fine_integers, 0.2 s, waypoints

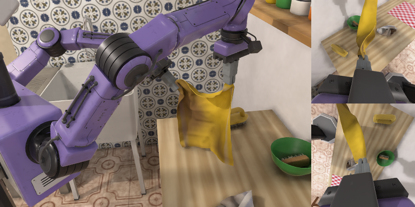R 533 -430 341, 5 5 -100, 97 -25 4, 2. L 536 -219 253, 11 -74 -67, -98 3 -20, 2. Camera -105 -764 684, 60 62 -51, 68 -73 -8
53310,-43002,34138,-24774,-19134,-1094,175,53575,-21868,25328,16763,-18812,9474,191

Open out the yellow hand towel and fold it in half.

53434,-45016,33115,-23357,-20894,-1207,500,54362,-20651,26890,17194,-20952,9565,0
